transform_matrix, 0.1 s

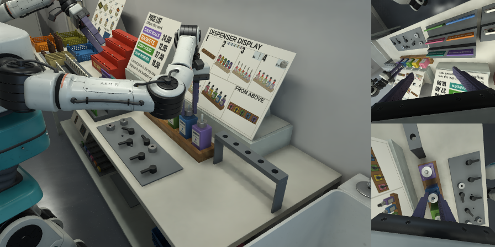R 528 -312 954, 0 1 -100, -78 62 1, 31. L 539 174 1090, 21 -60 -77, 41 77 -48, 128. Base. Camera -178 -895 1445, 66 55 -51, 64 -77 0
right matrix: -0.620 -0.785 -0.002 0.528 -0.785 0.620 0.005 -0.312 -0.003 0.005 -1.000 0.954; gripper: 0.031
left matrix: -0.885 0.414 0.213 0.539 0.218 0.773 -0.596 0.174 -0.411 -0.481 -0.774 1.090; gripper: 0.128
base: 0.000 0.000 0.000

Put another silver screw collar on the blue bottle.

right matrix: -0.620 -0.785 -0.002 0.528 -0.785 0.620 0.005 -0.312 -0.003 0.005 -1.000 0.953; gripper: 0.046
left matrix: -0.885 0.414 0.213 0.540 0.218 0.773 -0.596 0.174 -0.411 -0.481 -0.774 1.090
